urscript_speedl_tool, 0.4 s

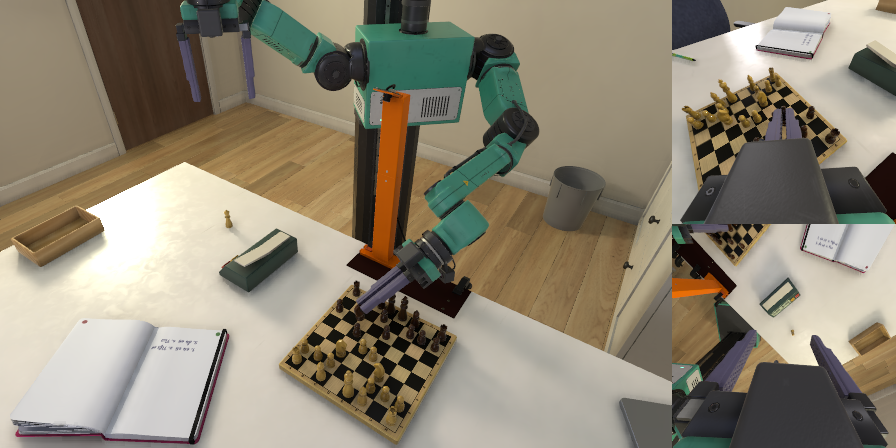R -191 262 710, 0 100 0, -99 0 -16, 80. L 54 585 525, -78 52 -35, -41 0 91, 5. Camera 654, 0 61 79, 100 0 0

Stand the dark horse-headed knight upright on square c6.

speedl(in_tool([0.000, 0.000, 0.000, 0.00, 0.00, 0.00]), a=5) # right
rq_move(0) # right
speedl(in_tool([-0.036, 0.000, 0.024, -0.02, 0.00, 0.01]), a=5) # left
rq_move(255) # left
